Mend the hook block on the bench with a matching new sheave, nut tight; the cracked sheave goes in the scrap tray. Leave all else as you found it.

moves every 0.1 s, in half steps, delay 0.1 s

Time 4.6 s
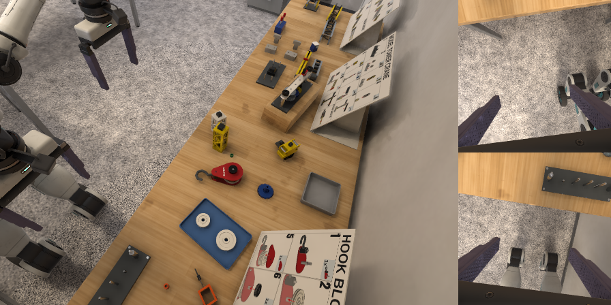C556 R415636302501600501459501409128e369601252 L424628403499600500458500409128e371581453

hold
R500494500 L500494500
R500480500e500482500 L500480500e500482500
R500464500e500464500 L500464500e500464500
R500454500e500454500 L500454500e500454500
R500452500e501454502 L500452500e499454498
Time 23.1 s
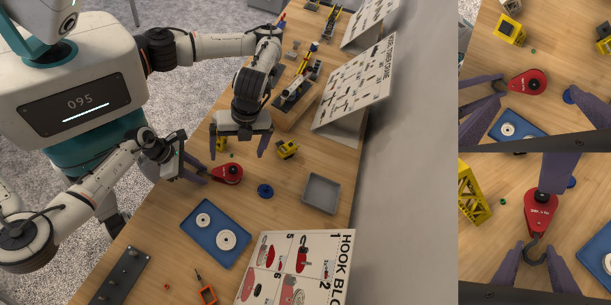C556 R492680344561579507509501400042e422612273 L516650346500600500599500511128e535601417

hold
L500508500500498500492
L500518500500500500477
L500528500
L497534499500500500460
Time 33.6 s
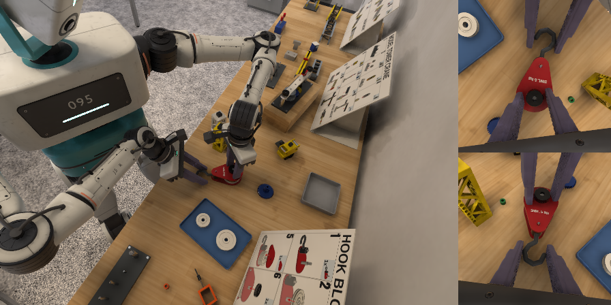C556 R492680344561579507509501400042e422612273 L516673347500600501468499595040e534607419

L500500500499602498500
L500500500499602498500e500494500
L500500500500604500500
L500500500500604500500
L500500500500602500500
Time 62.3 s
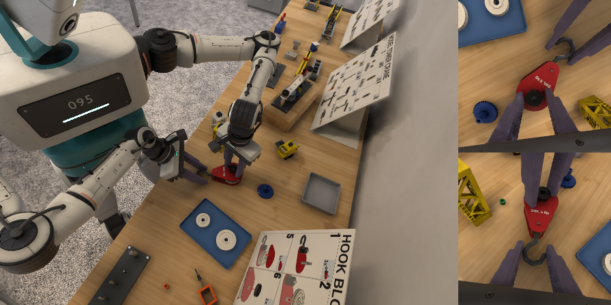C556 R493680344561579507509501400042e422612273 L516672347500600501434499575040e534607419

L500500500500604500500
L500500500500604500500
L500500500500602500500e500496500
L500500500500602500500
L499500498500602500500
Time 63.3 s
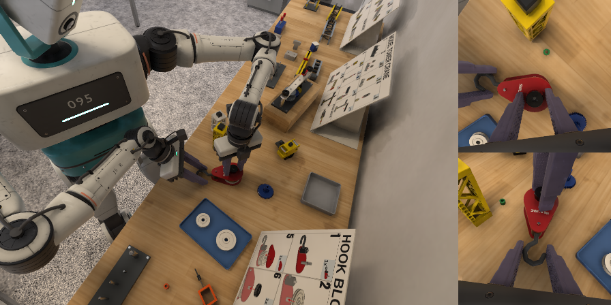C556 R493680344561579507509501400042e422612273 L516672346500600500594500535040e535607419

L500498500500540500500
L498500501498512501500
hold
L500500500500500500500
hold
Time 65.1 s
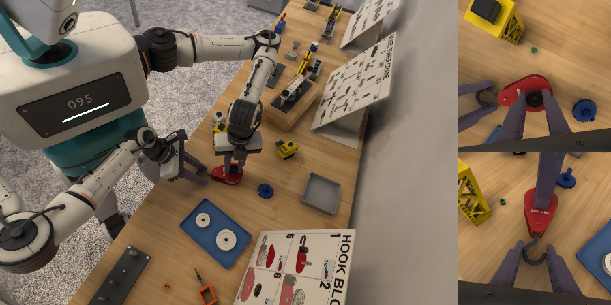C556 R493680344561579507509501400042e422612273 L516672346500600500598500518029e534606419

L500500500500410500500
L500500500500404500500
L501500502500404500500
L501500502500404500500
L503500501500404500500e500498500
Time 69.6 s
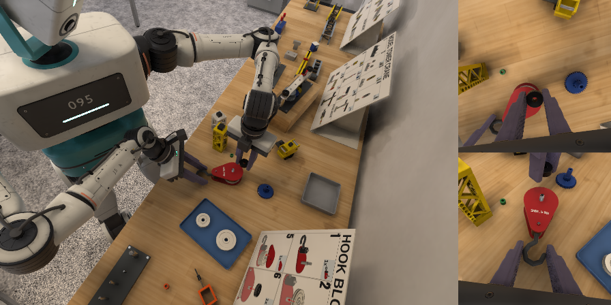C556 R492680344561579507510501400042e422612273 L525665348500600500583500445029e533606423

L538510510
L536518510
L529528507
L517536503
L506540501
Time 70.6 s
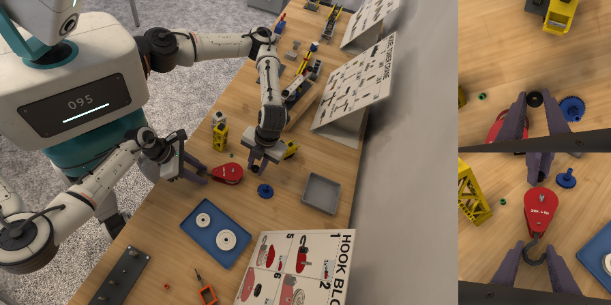C556 R492680344561579507510501400042e422612273 L536680351500600500583499445029e532608426

L502512499
L500508500
hold
L500500500
hold
L500500500500500500515
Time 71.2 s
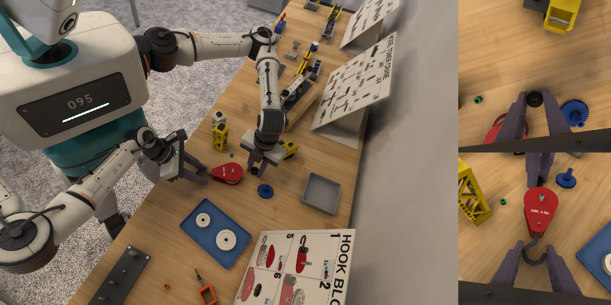C556 R492680344561579507510501400042e422612273 L536683351500600500583499445029e532608426

L500500500500500500513
hold
hold
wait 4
L501492502500502500500
L501482502500506500503
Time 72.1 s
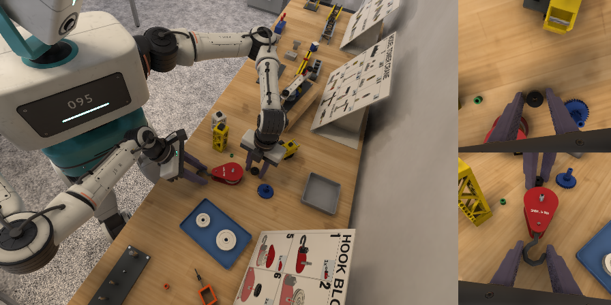C556 R492680344561579507510501400042e422612273 L536683351500600500583499445042e532608426

L498470501500508500500
L498462501501510502506
L498454501500512500500
L497450499500514500505
L491458497500520500500
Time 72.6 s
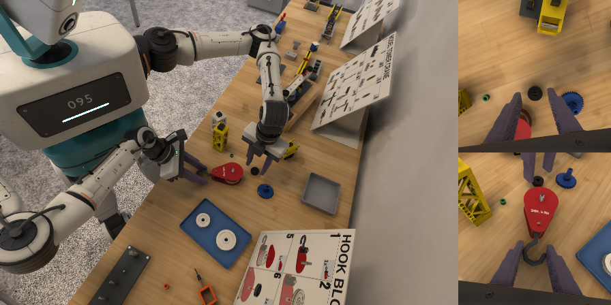C556 R492680344561579507510501400042e422612273 L536674351500600499579499438048e532606427

L484468494501526502506
L479478495501528502500
L478488493500528500505
L478496493500528500500
L477498491500528500505
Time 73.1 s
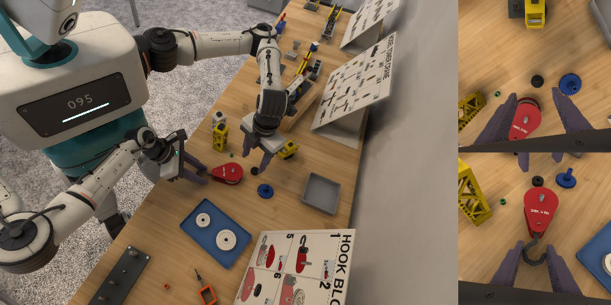C556 R492680344561579507510501400042e422612273 L531666350500600499562500422064e533605426

L476500493500528500500
L476500493500528500505
L473500492500528500500
L471500493501528502506
L471502493501528502500
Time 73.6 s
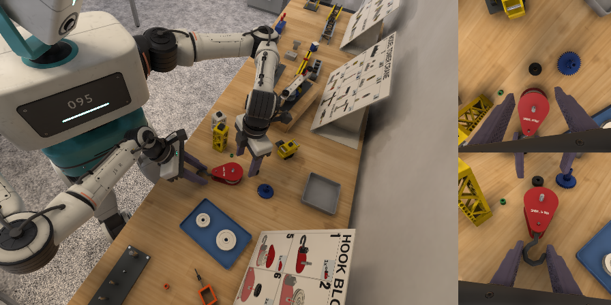C556 R492680344561579507510501400042e422612273 L524666348500600499539499408074e533606423

L472504495500528500505
L472510495500530500500
L474516494500528500500
L482528495500518500500
L492536498500510500500
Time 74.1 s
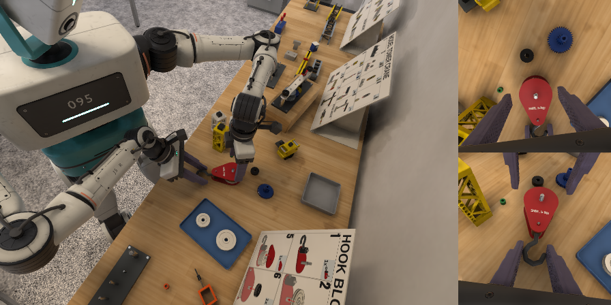C556 R492680344561579507510501400042e422612273 L517668347500600500512500401085e534607419

L497532499
L499522498
hold
hold
L502500499
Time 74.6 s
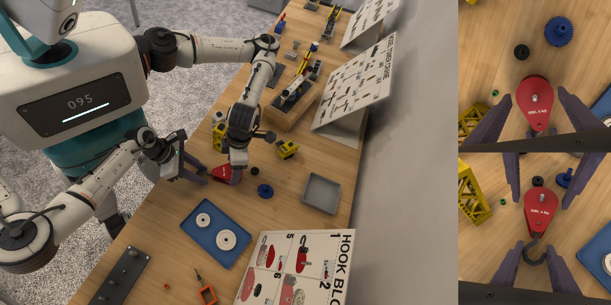C556 R492680344561579507510501400042e422612273 L515675346500600500508500400085e534609419

hold
L500500500
hold
L500500500500500500493
hold
L500502500e501492502
hold
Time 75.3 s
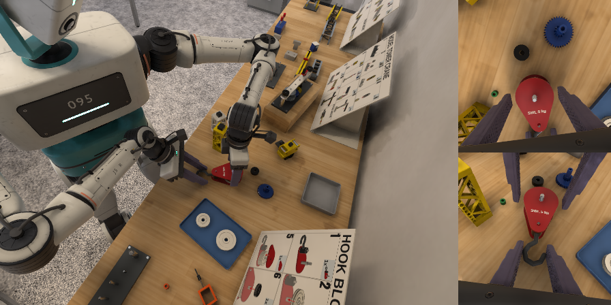C556 R492680344561579507510501400042e422612273 L515675346500600500508500400085e534609419

hold
hold
L500500500500500500493
hold
L500500500500500500493
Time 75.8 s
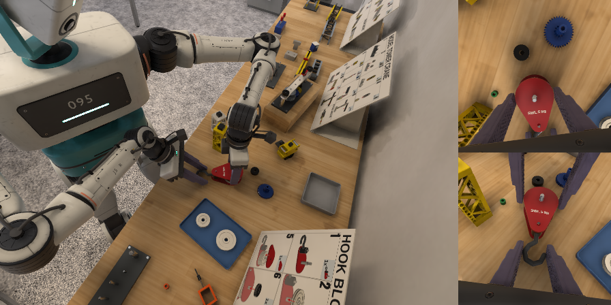C556 R492680344561579507510501400042e422612273 L515675346500600500508500400071e534608419

hold
hold
hold
L500500500500500500493
L500500500500500500504
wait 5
L500498500
L500496500
L500492500
L500488500
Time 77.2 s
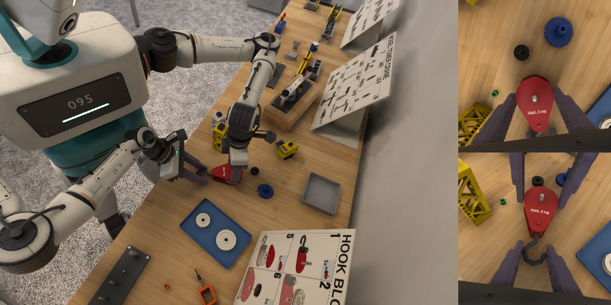C556 R492680344561579507510501400042e422612273 L515675346500600500508500400069e534608419

L500486500
L500486500
L500486500
L500488500
L500488500
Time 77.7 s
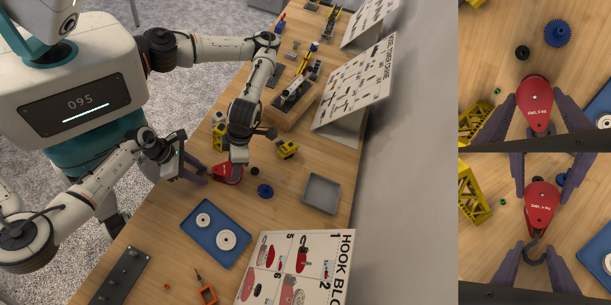C556 R492680344561579507510501400042e422612273 L516671346500600500508500400069e534607419

L500490500
L500492500
L500494500
hold
hold
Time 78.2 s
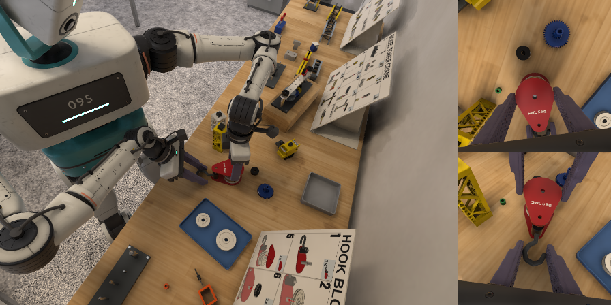C556 R492680344561579507510501400042e422612273 L515669346500600500508500400069e535607419

hold
L504496502
L508494504
L513492508
L516490513
L520492518
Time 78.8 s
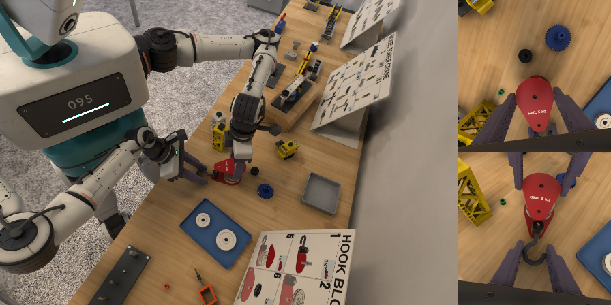C556 R492680344561579507510501400042e422612273 L518668348500600500508500400069e534606420

L523498523
L526502528
L530502533
L532502536
L533502538
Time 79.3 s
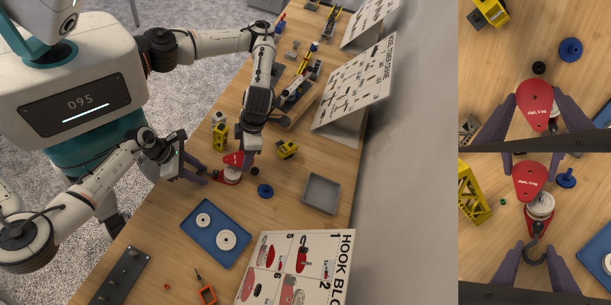C556 R492680344561579507510501400042e422612273 L525668355500600500508500400069e531604429

L536502538
L539502539
L536502538
L534502540
L532510539
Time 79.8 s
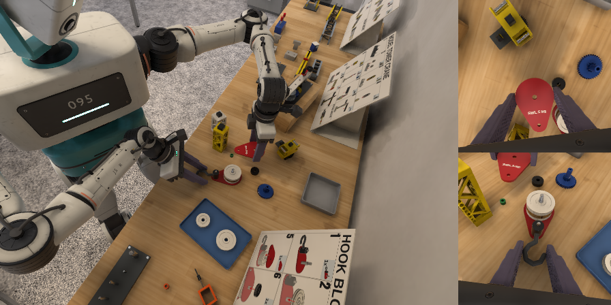C556 R492680344561579507510501400042e422612273 L535669366500600500508500400069e526602440

L528520534
L522530529
L515536519
L510536510
L503534505
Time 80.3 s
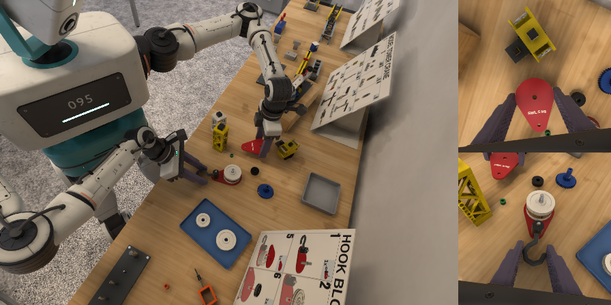C556 R492680344561579507510501400042e422612273 L541676373500600500508500400069e522600445

L502528503
L501522502
L500516500
L499512498
hold
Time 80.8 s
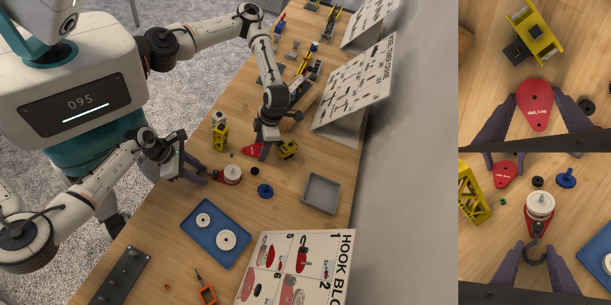C556 R492680344561579507510501400042e422612273 L541683374500600500508500400069e522600445

hold
L499504498
L501506497
hold
hold
hold
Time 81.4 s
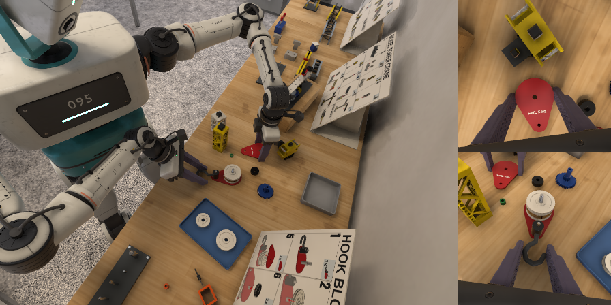C556 R492680344561579507509501400042e422612273 L541683374500600500508500400069e522600445

hold
L501506497500500500515
hold
hold
hold
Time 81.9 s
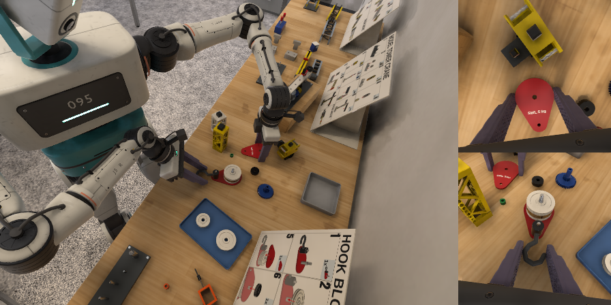C556 R492680344561579507509501400042e422612273 L542683373500600499507499400080e522600445

hold
hold
L498498501
L498490501
L502478499
L502468499
